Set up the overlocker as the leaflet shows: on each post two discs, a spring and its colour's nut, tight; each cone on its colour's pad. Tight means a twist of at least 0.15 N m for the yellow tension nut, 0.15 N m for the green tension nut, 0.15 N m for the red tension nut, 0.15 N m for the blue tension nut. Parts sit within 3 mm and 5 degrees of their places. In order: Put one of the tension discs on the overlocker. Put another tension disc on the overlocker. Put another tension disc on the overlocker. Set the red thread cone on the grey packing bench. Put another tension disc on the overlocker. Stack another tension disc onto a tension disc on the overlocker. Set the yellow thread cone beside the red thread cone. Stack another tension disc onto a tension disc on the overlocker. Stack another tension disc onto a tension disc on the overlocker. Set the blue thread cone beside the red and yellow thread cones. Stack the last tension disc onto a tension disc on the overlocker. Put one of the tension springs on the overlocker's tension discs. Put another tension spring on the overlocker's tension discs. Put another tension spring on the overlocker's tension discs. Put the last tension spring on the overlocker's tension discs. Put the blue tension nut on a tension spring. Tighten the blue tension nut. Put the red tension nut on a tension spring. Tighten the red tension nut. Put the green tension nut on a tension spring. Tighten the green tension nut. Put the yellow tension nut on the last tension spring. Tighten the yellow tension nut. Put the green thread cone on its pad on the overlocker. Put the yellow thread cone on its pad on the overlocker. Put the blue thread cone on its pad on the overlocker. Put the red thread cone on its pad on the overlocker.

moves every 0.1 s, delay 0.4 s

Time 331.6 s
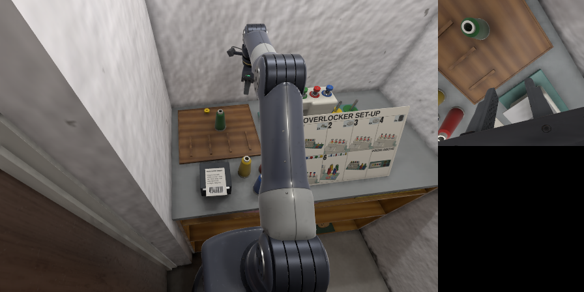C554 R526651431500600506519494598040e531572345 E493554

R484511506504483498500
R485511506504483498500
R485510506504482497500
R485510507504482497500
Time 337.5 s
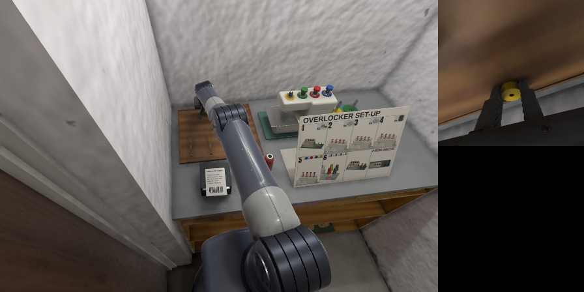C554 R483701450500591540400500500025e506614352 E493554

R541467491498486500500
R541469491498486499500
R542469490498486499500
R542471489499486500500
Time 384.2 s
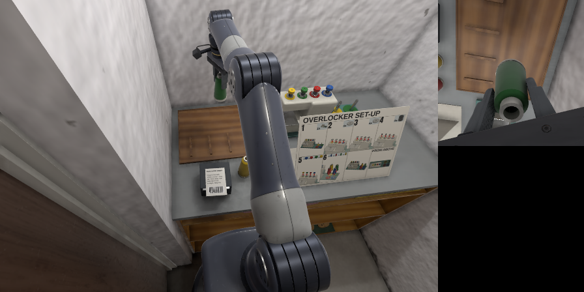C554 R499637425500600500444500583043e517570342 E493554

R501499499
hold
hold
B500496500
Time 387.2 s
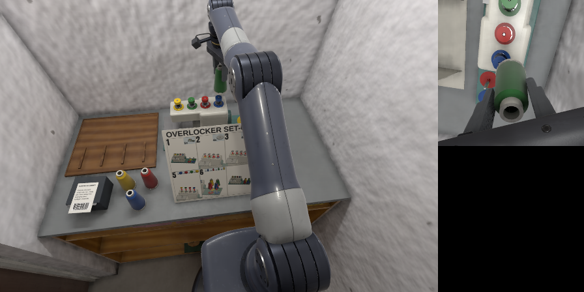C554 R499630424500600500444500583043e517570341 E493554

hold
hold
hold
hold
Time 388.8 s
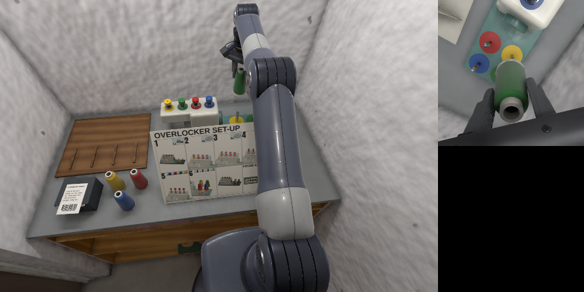C554 R521638430500600500416500555043e526575346 E493554

R522529505501483500500
R518530503500484500500
R511525502500490500500
R505519500500496500500
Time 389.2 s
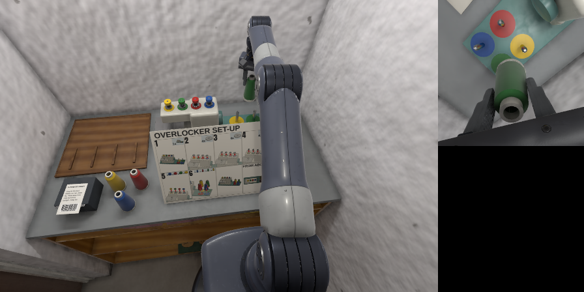C554 R533648433500600499405500530043e532581349 E493554

R501510499
hold
R500498499
hold
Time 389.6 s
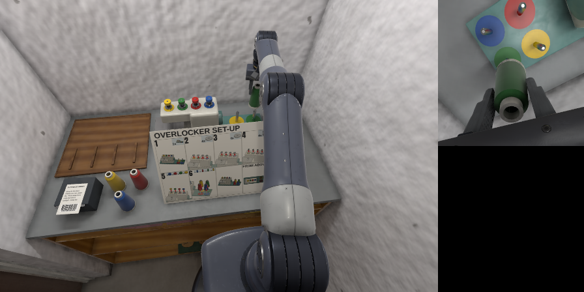C554 R539661435500600500401500511043e536588351 E493554

R501500499
R503503497
R505507494
R504510495
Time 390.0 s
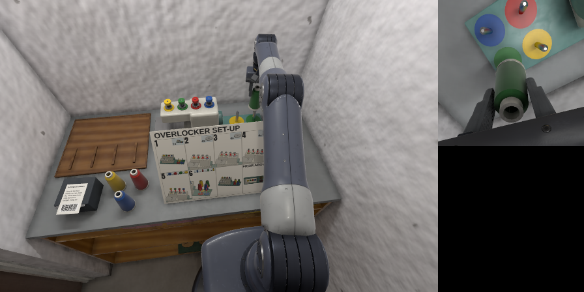C554 R539662435500600500401500511043e536589352 E493554

R502512497
R501514498
R501516498
R500520498
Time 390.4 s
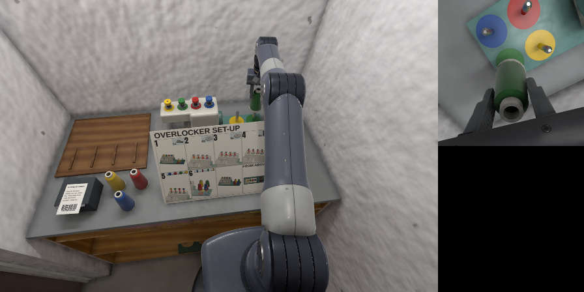C554 R541665434500600500401500511043e537588352 E493554

R500524498
R500524498
R500521498
R500515498
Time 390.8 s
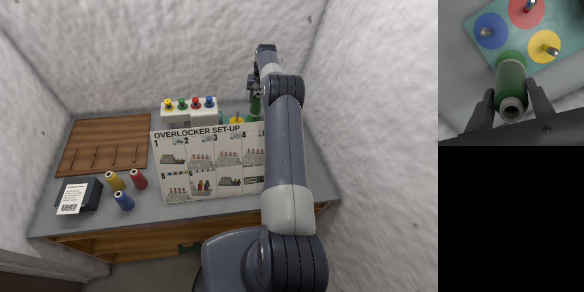C554 R541672434500600500401500511043e537590352 E493554

R500509498
R500504498
hold
hold
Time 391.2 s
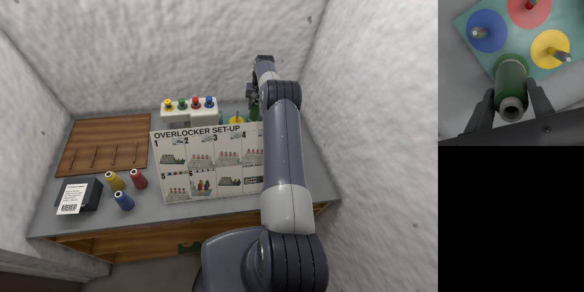C554 R541682434500600500401500511043e537595353 E493554

R500499498500500500515
hold
hold
hold
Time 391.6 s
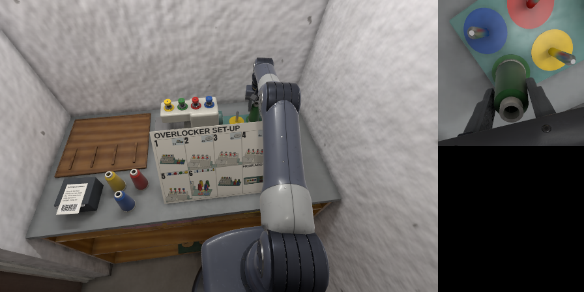C554 R541684434500600500401500511043e537597354 E493554

hold
hold
R500490499
R500479499
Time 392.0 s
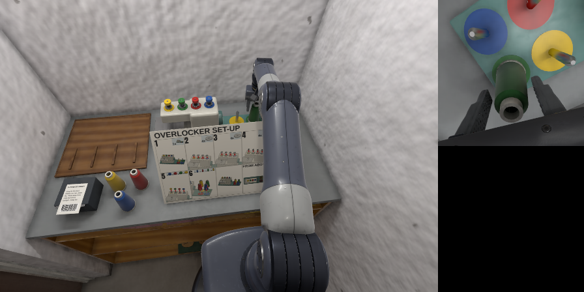C554 R541684433500600500401500511058e537596354 E493554

R499466500
R497458501
R486454500500499500500
R474457497
R465460491500499500500
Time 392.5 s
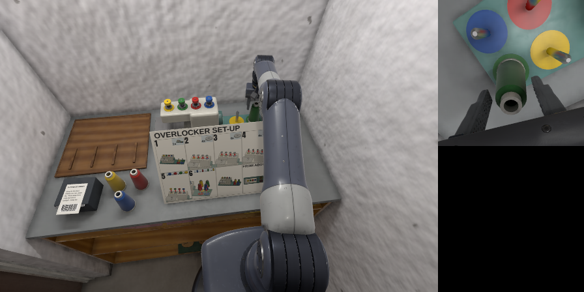C554 R541680433500600500401500511058e537594353 E493554

R463466485499499500500
R459470482500498500500
R458476481500498500500
R457479479
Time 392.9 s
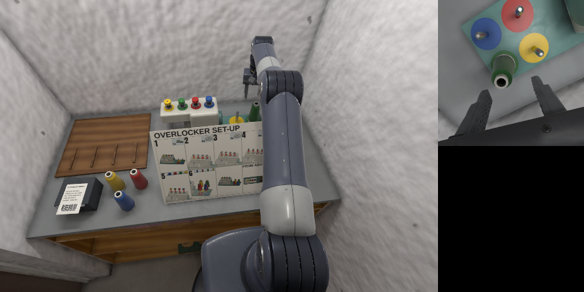C554 R534661434500600500400500510058e534585350 E493554

R457482477500499500500
R456483476500498500500
R455483476
R455485474499498501500
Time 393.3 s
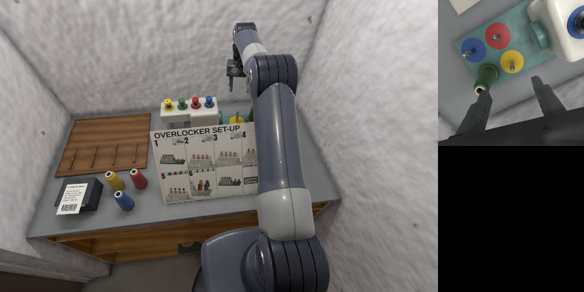C554 R517648427500600500400500507058e525571344 E493554

R455486473
R455487473500498500500
R456489473
R457491472500499500500
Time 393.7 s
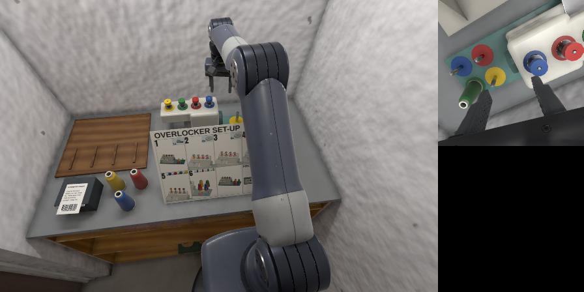C554 R497641417500600500400500506058e516562336 E493554

R458493472500498501500
R457494471
R455494470499498500500
R455494471
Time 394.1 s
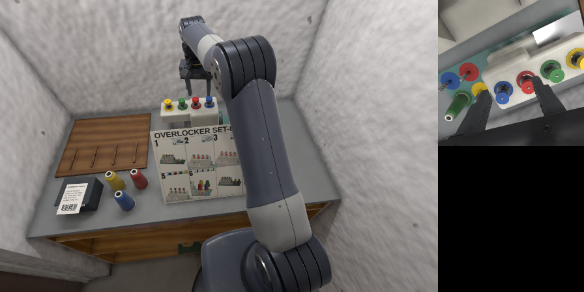C554 R477636405500600500400500503058e508556328 E493554

R457496471500499501500
R458497469500498501500
R458497468
R458499469500498500500
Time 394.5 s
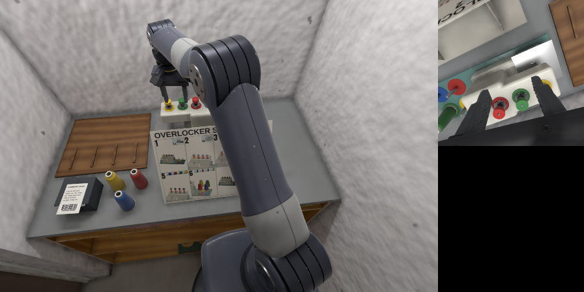C554 R458633392500600500400500500058e500553322 E493554

R459500469
R458501469500499501500
R458503468500498501500
R459506468
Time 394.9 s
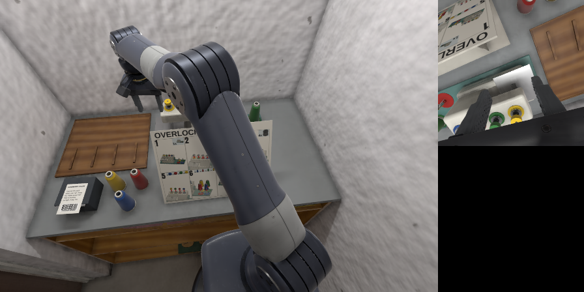C554 R438632379500600500400500498058e491553316 E493554

R460509468500498500500
R463514468
R465519467500499501500
R472527469500499501500
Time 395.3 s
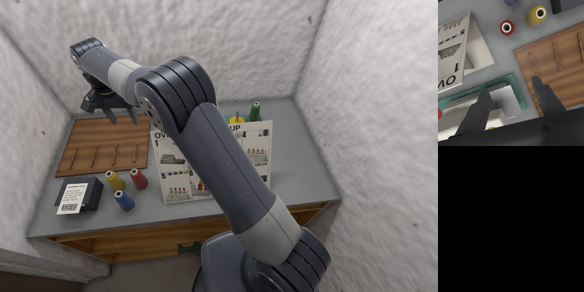C554 R420633365500600500400500496058e482556311 E493554

R480536473
R491544482
R499549490
R501547496
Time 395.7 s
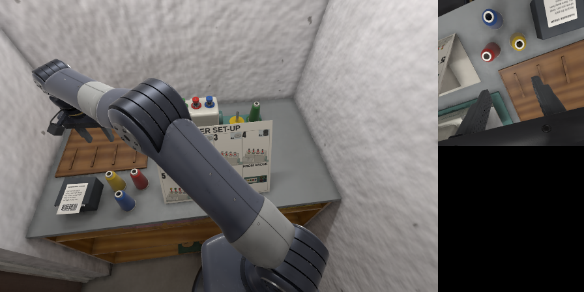C554 R402639351500600500400500494058e472563306 E493554

R501543499
R501531501
R501520501
R501509500
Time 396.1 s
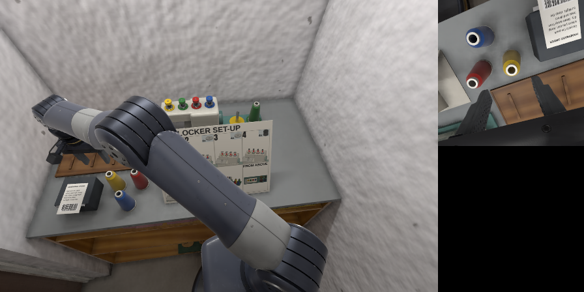C554 R397658343500600500400500493058e466569304 E493554

R501502500500499500500
hold
hold
hold
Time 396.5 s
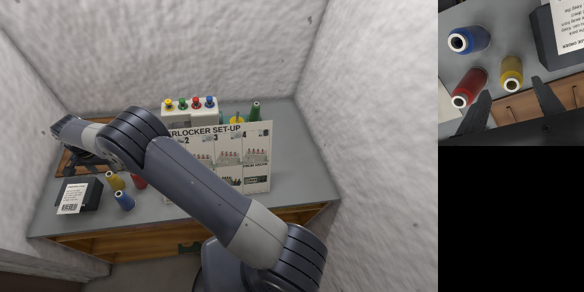C554 R397673343500600500400500493058e463576305 E493554

hold
R501507500
R501517500
R501525501
R500527501
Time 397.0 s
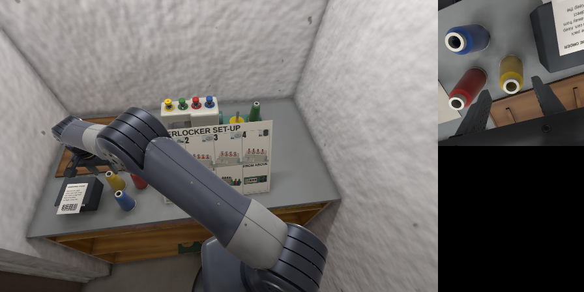C554 R397674343500600500400500492058e462576306 E493554

R501522500
R501514499
R501506499
R501502499
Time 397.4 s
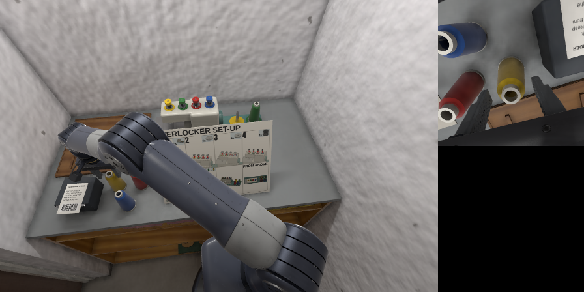C554 R397683343500600500400500492058e461581307 E493554

hold
R501499500500501500460
R501499500500501500460
R501499499500500501460
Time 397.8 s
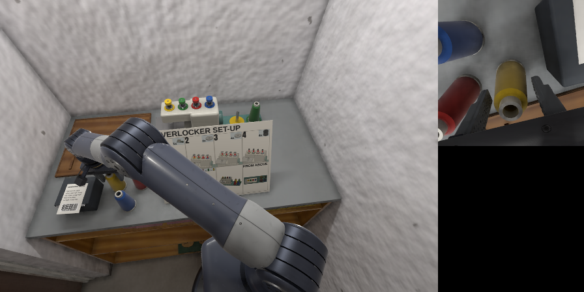C554 R397688343500600500400500492058e459585308 E493554

R501499499500499501460
R501499500500500500490
R501499500500500500490
R501499499500500500490
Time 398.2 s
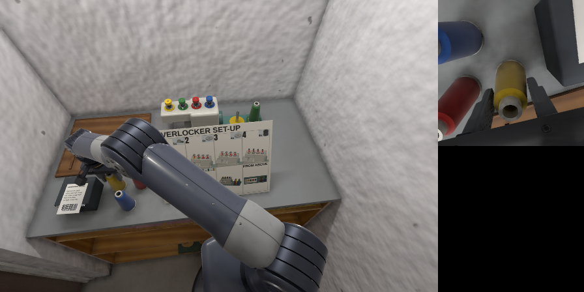C554 R397688344500600500400500493043e459585308 E493554

hold
hold
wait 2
R502491500
R502481500
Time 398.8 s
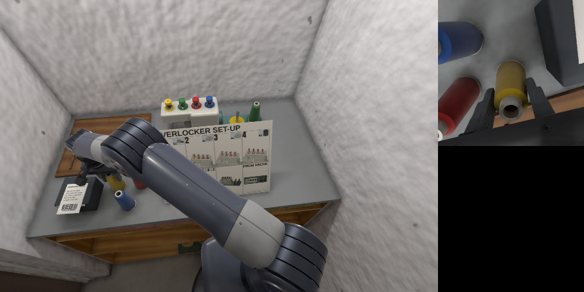C554 R397688343500600500400500493042e459585308 E493554

R501466500
R500455501
R502449507
R505449514
R512452520
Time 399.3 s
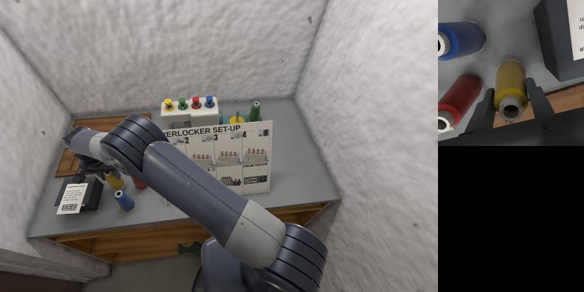C554 R397683343500600500400500493042e460582307 E493554

R519456525
R526460527
R531465528
R534468529
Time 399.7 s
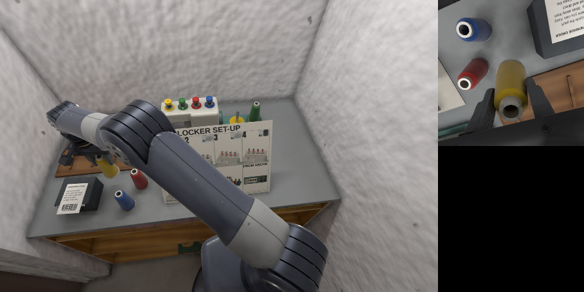C554 R398662348500600500400500493042e465573307 E493554

R535472530
R538474531
R540478531
R542481531
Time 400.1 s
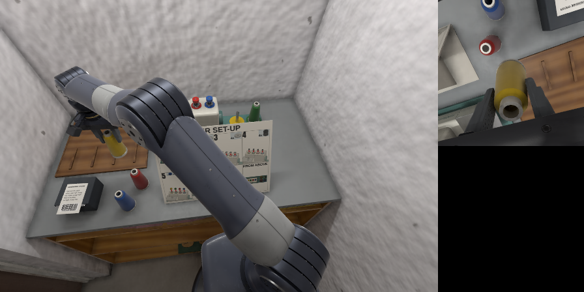C554 R409645360500600500400499493042e473565310 E493554

R543483531
R543485530
R542488529
R543488530
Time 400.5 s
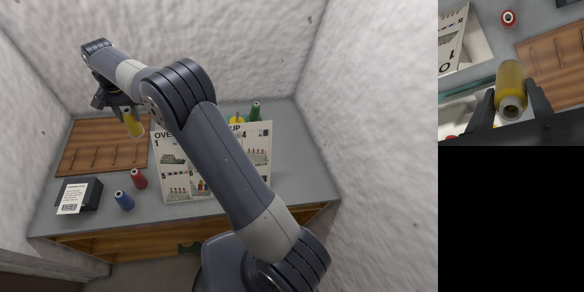C554 R426635374500600500400500493042e483559315 E493554

R543488531
R546491531
R547494530
R548495529
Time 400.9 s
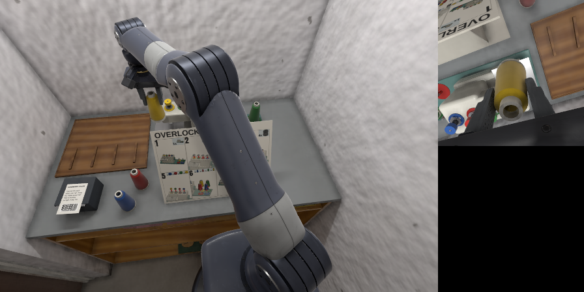C554 R444629388500600499400500493042e492556320 E493554

R547497529
R548500529
R548501528
R548504528
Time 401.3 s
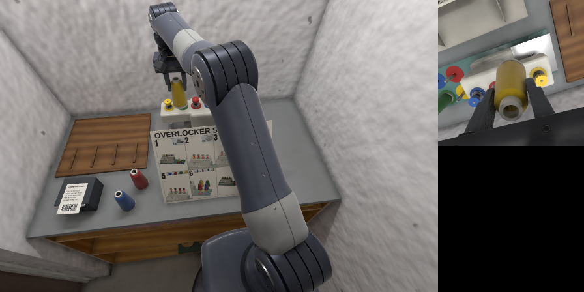C554 R464626402500600499400500493042e501557327 E493554

R547507527
R547510526
R547513524
R546519521
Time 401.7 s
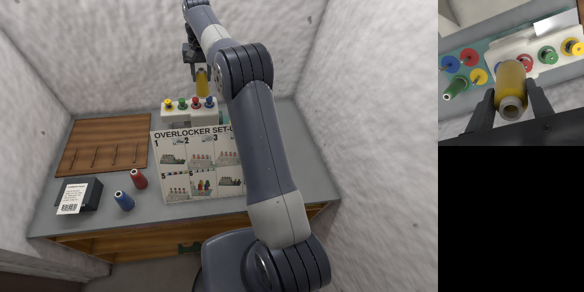C554 R485626416500600499400500493042e510562334 E493554

R544526518
R537534510
R529541503
R516545499
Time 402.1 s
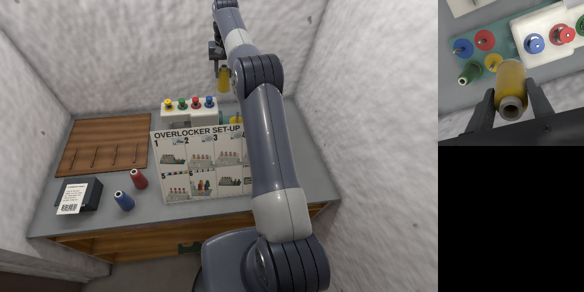C554 R505632427500600499400500493042e519572343 E493554

R505544498
R500534498
R500521498
R500509498
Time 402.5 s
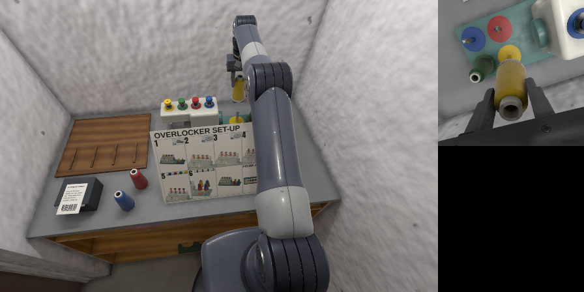C554 R520648432500600499400500493042e526579348 E493554

hold
hold
R500504499
R500510499
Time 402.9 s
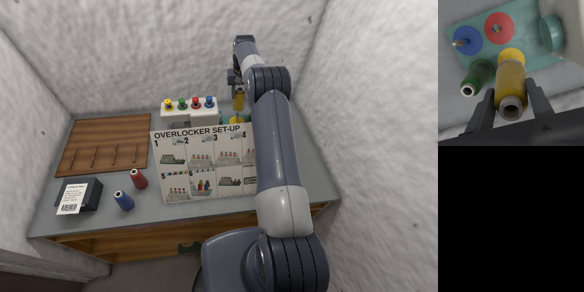C554 R520662431500600500400500493042e527583349 E493554

R500513500
R501512500
R501513500
R501516499
R500520498
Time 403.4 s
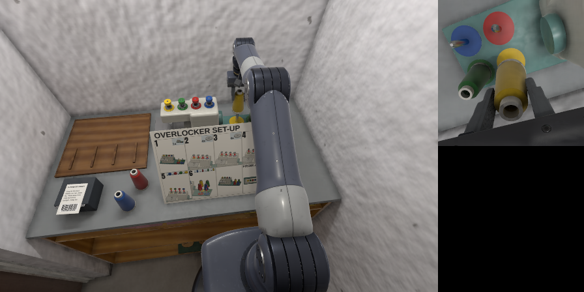C554 R520664431500600500400500493042e527584350 E493554

R500523498
R501523499
R501520500
R501514499
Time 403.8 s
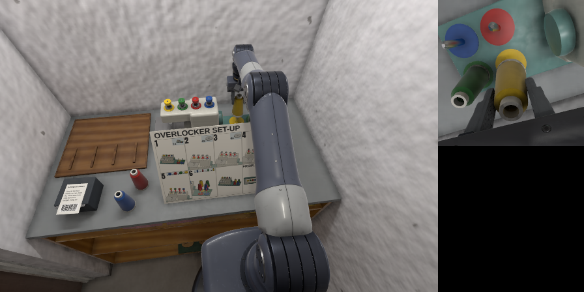C554 R520671432500600500400500493042e527587351 E493554

R500508499
R500503499
hold
hold
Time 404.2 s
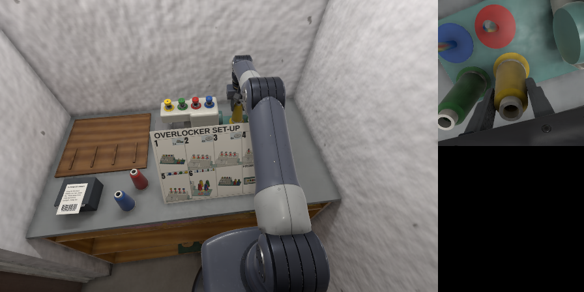C554 R520681431500600500400500493042e526593353 E493554

R501499499500500500516
hold
hold
hold
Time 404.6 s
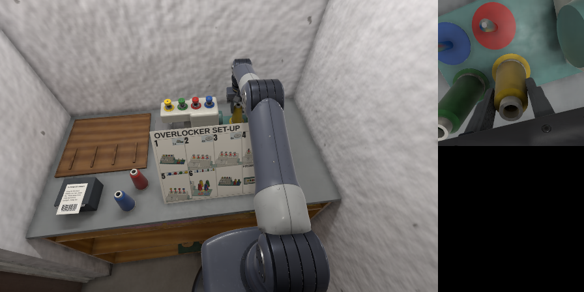C554 R520684431500600500400500493042e526594353 E493554

hold
hold
R500490499
R500479499
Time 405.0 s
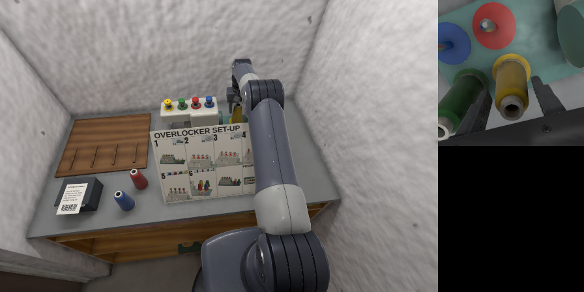C554 R520684431500600500400500493058e526594353 E493554

R499465498
R498456496
R493450493
R488450488
R482455481
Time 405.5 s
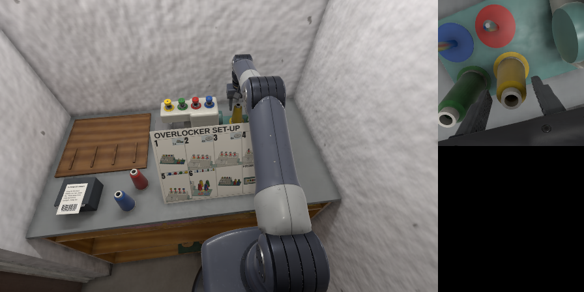C554 R520675431500600500400500493058e526589351 E493554

R476459476500501500500
R471465471
R469471468
R468476466
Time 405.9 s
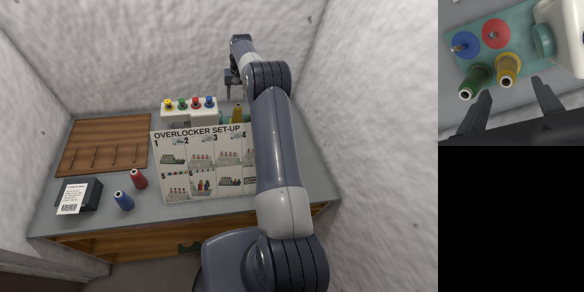C554 R516657428500600500400500493058e525578347 E493554

R467480465500501500500
R464483464
R462485463
R462488463499501501500
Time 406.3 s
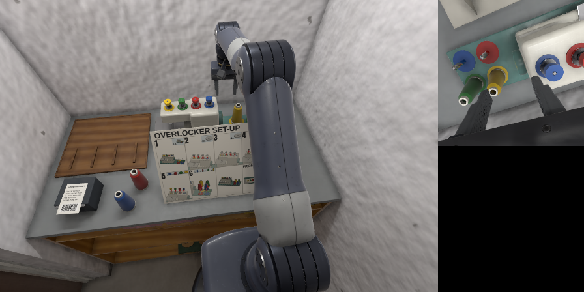C554 R503642415500600500400500494058e520561337 E493554

R463490464
R464492463
R464494462500501500500
R464495463
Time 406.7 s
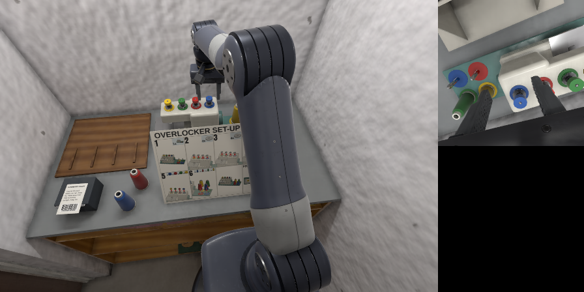C554 R487636399500600501400500495058e514550325 E493554

R463496463
R463499463
R463501463
R463502463500501500500
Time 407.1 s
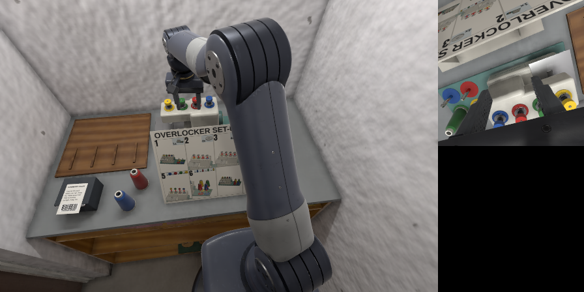C554 R470633383500600501400500496058e508544314 E493554

R463503462
R463504462499501501500
R463505462
R464508463
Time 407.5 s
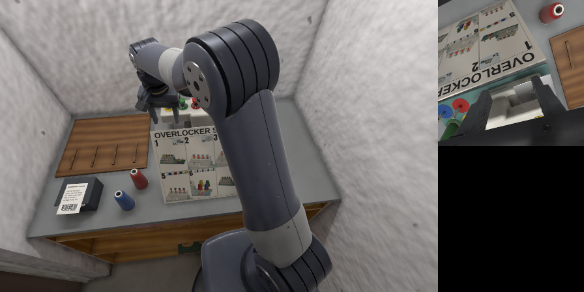C554 R453633367500600501400500497058e502541306 E493554

R463511463500501500500
R464515464
R465520465
R468524467
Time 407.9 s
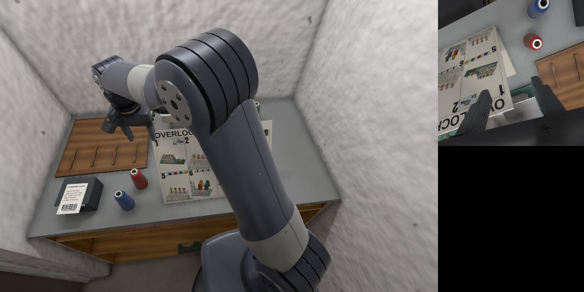C554 R437635350500600500400500498058e496541300 E493554

R471529468500501501500
R477535474
R484542481
R492546490
